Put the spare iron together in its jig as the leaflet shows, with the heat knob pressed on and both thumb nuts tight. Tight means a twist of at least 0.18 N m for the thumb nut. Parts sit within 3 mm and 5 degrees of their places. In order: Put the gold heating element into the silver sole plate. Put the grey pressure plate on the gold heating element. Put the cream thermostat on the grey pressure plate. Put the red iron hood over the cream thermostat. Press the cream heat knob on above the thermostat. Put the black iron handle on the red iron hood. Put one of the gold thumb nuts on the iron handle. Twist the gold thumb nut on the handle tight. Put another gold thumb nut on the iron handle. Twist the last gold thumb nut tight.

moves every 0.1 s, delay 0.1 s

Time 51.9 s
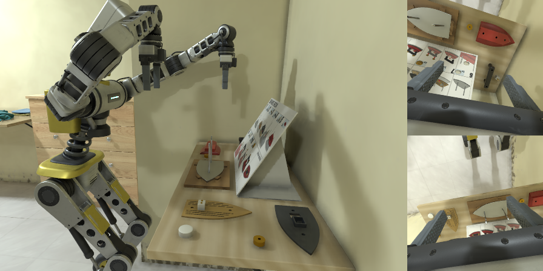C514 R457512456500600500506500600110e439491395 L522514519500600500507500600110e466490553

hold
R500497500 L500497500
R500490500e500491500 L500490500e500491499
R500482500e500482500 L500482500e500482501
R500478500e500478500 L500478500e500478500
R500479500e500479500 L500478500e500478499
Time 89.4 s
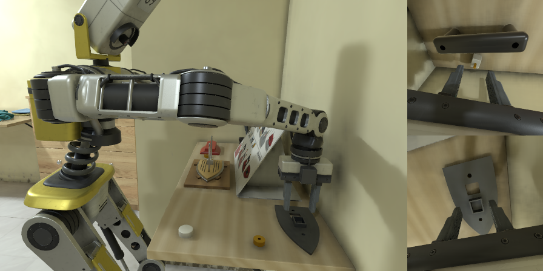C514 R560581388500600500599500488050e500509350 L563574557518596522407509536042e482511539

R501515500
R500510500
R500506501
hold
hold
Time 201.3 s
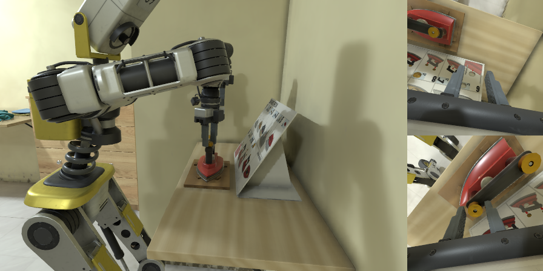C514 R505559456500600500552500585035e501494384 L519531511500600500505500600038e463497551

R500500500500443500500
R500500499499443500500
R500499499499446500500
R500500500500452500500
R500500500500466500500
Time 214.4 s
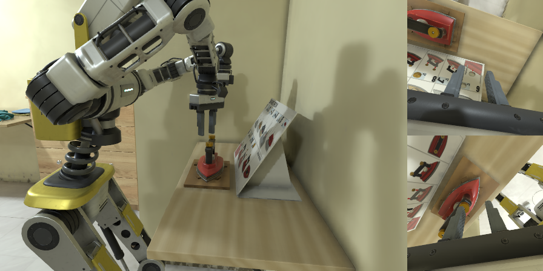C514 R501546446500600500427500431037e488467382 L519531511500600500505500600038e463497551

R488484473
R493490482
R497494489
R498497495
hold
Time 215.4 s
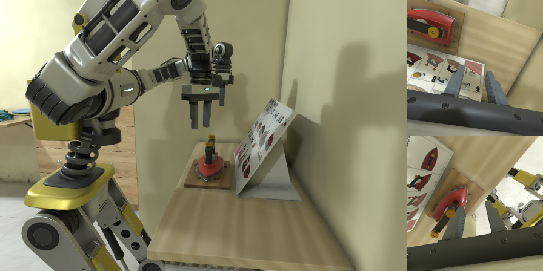C514 R497539434500600500427500431037e483461368 L519531511500600500505500600038e463497551

hold
hold
hold
hold
hold
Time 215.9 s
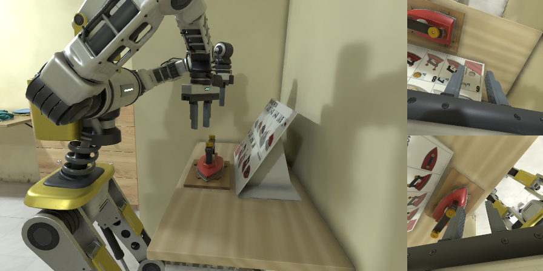C514 R497539434500600500427500431037e483461368 L519531511500600500505500600038e463497551

done
